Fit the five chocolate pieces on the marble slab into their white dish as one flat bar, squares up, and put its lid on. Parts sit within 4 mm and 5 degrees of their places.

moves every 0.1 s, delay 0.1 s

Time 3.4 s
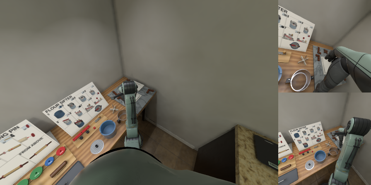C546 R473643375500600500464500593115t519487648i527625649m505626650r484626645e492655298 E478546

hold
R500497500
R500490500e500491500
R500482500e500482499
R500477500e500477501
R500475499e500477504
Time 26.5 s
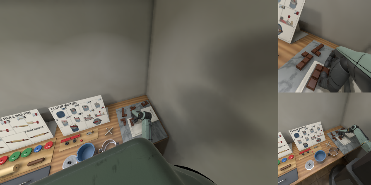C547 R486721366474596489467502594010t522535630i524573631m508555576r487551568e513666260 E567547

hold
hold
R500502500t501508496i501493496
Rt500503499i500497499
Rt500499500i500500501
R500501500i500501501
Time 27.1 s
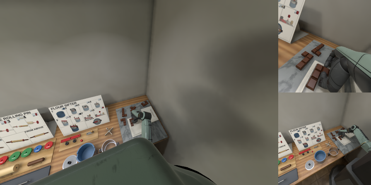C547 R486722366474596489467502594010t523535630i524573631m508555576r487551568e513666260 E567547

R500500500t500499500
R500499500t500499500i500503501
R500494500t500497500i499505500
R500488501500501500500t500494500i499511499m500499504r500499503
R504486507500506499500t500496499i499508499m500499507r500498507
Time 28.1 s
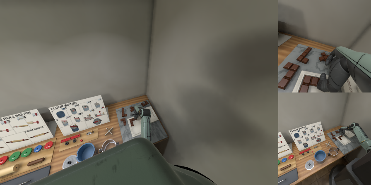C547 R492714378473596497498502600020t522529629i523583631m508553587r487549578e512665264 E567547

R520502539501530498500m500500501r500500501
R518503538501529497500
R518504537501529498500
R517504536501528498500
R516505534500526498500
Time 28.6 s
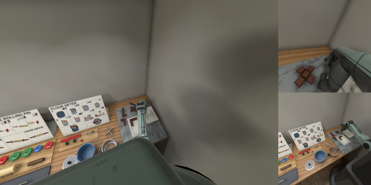C547 R503716400477596512552502585018t523530629i523582631m508553589r487548580e510661279 E567547

R515505532500524498500
R513504526500520498500
R509503519500515498500
R505502509500508498500
R502501502500503499500
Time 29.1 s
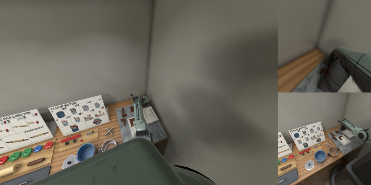C547 R511718416485597519582501558018t523530629i523582631m508553589r487548580e506649299 E567547

R500500499
hold
R500500500
hold
R500503500
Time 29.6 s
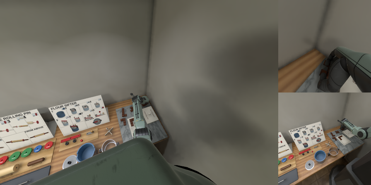C547 R511718417487597520583500556018t523530629i523582631m508553589r487548580e505648301 E567547

R500508500
R500512500
R501513500
R500510500
R500506500501500500500
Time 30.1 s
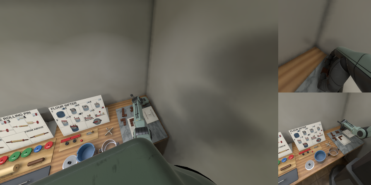C547 R512723417487597520583500556018t523530629i523582631m508553589r487548580e505647302 E567547

R500505499
R500505499
hold
Ri499501501
hold
R500506499
R500508499
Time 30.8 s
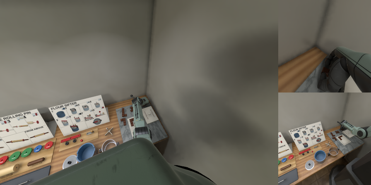C547 R512724418488597522583498556018t522530629i523582630m508553589r487548580e505647303 E567547

R500509499
Ri499502502
hold
hold
Rt500504500i500498501
Rt500505500i501496501
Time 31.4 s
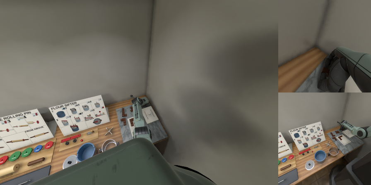C547 R512724418488597522583497555018t522530629i523582630m508553589r487548580e505647303 E567547

hold
Rt500503500i501496501
Rt500498499i500495500
hold
Ri500495500
R499509497i501495500
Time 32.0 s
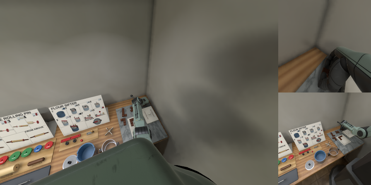C547 R512724418488597522583497555014t522532629i523578630m508553589r487548580e505647303 E567547

R496509496498501502500
R492509496498503502500i501495500
R485509496497506501500i500495500
R479508496498509501500i500499499
R474508495498511502500t500504499i500495497m500500499r500500499
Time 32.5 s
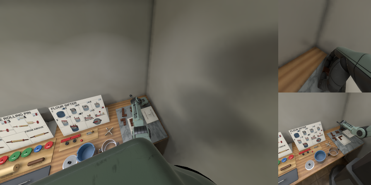C547 R509724418489597523586498551014t522531628i524576632m508553589r487548580e503646305 E567547

R473508494498512502500t500507498i501492496m500500496r500500496
R476507495498510502500t501509497i502489495
R483507495498507502500i502489495m500500496r500500496
R490507496498504502500m500500496r500500497
Rm500500496r500500497
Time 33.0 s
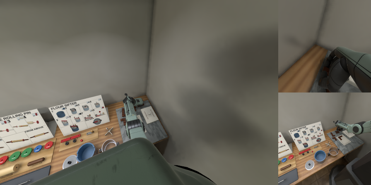C547 R498724417493597525594498534008t523537627i524576631m508553585r487548576e494639311 E567547

Rm500500496r500501497
Rm500500496r500501497
Rm500500496r500501497
Rt500502499i501495498m500500499r500500499
R498508498t500499500i500501500m500500503r500499502
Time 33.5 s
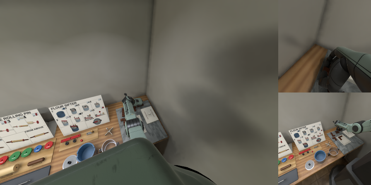C547 R497724416493597525594498533008t523537627i524576631m508553578r487549571e493638312 E567547

Rm500500503
Ri500501500
R500507498t500498500i500501500
R500506498t500498500i500501500
R500503499t500495500i499505500m500500501
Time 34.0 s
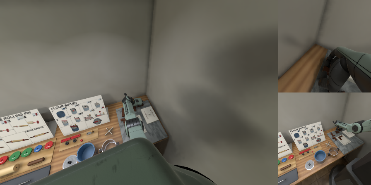C547 R497724416493597525594498533010t523536627i524578631m508553581r487549572e493637312 E567547

R500497499t500496501i499506500m500500504r500500504
R501493499498497501500t500497501m500500506r500500505
R502490499498491501500m500500506r500500505
R504491498499483500500t500499501i500499500m500500504r500500503
R506493497499477499500m500500503r500500502
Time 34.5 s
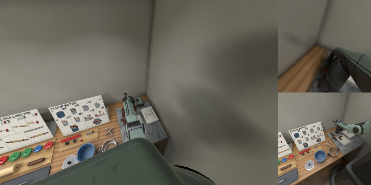C547 R497722415491597522592500539018t523531628i523584631m508553587r487548577e495642307 E567547

R506495497499474499500
R505496498499473500500r500500501
R505498499499473500500
R505498499500474499500
R505498498500476499500
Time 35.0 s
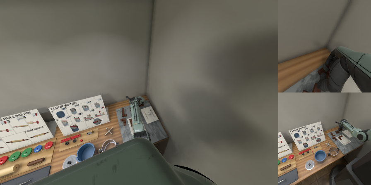C547 R499719414484598513563500578018t523530629i523583631m508553590r487548580e504652296 E567547

R505499498499476499500
R505499499500476499500
R505499498500476499500
R504500498499476499500
R504500498499476499500
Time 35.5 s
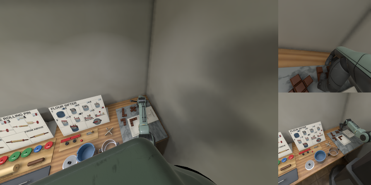C547 R502718412484599504521499598018t523530629i523583631m508553590r487548580e511653294 E567547

R504500498500476499500
R504500498500475499500
R504500498500478499500
R503501498500484499500
R502501499500491500500
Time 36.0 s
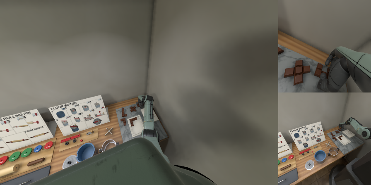C547 R504718411486599497476499597018t523530629i523583631m508553590r487548580e517649300 E567547

hold
hold
R503500500499498500500
R506500500499497500500
R505499501
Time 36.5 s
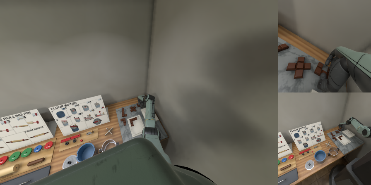C547 R505718411487599495466500594018t523530629i523583631m508553590r487548580e519647302 E567547

R502500500
hold
hold
hold
R500506500
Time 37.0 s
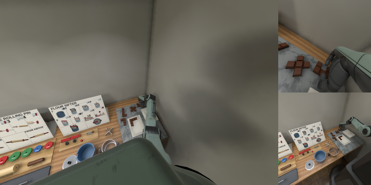C547 R506718411487599495465500594018t523530629i523583631m508553590r487548580e519647303 E567547

R500512500
R500513499
R500511500
R500508500
R500505499
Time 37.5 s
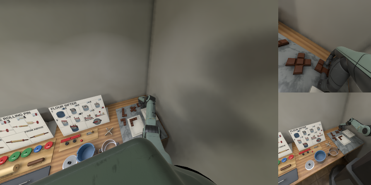C547 R506723411487599495465500594018t523531628i523583631m508553590r487548580e519645305 E567547

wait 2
Rt499499501
Rt499498501
Rt499500500i500498499
R501500500t500505500i500495500
hold
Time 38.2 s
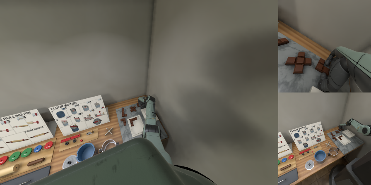C547 R506725411487599495465500594018t522531629i523582631m508553590r487548580e519645305 E567547

Ri500495500
Ri501495500
Ri501495500
Rt500502500i500498500
Rt500500499i500499499
